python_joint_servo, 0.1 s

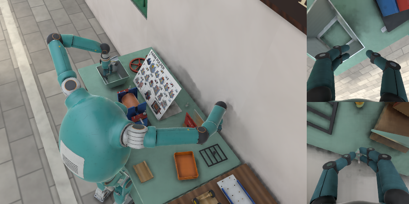R joints 74 65 -69 60 91 -77 -80, 562 -442 55, 1 0 -100, 0 100 0, 7, tips 0 -13 145, 12 10 146, -12 11 146. L joints 118 91 -115 117 -78 67 -111, 402 341 169, 0 0 -100, -90 -43 0, 39, tips 0 29 145, 12 -28 147, -12 -28 147. Torso joints 467. Base. Camera -528 -728 1581, 52 37 -77, 62 -79 4
right.servo_j([1.287, 1.134, -1.201, 1.045, 1.586, -1.339, -1.392])
right.gripper.move(0.007)
right.move_thumb(0.000, -0.013, 0.145)
right.move_index(0.012, 0.010, 0.146)
right.move_middle(-0.012, 0.011, 0.146)
left.servo_j([2.055, 1.581, -2.006, 2.046, -1.361, 1.174, -1.945])
left.gripper.move(0.039)
left.move_thumb(0.000, 0.029, 0.145)
left.move_index(0.012, -0.028, 0.147)
left.move_middle(-0.012, -0.028, 0.147)
torso.move(0.467)
base.move(0.000, 0.000, 0.000)

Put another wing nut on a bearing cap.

right.servo_j([1.346, 1.181, -1.227, 1.096, 1.619, -1.381, -1.370])
right.gripper.move(0.000)
right.move_thumb(0.000, -0.005, 0.142)
right.move_index(0.012, 0.004, 0.144)
right.move_middle(-0.012, 0.007, 0.144)
left.servo_j([2.054, 1.580, -2.007, 2.046, -1.361, 1.173, -1.945])
left.gripper.move(0.040)
left.move_middle(-0.012, -0.028, 0.146)
